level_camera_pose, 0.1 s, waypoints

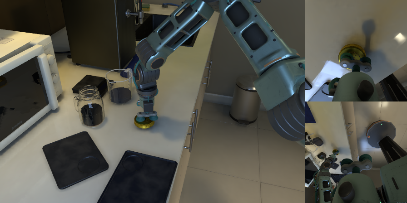R 307 286 885, -20 97 -16, 98 18 -12, 40. L -18 604 764, 0 100 -1, 99 0 14, 0. Camera 627, 0 57 82, 100 0 0
R577571471480597484598518488040 L496651441500600499599500514000

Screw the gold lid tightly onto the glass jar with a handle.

L495646441500600500599500514000
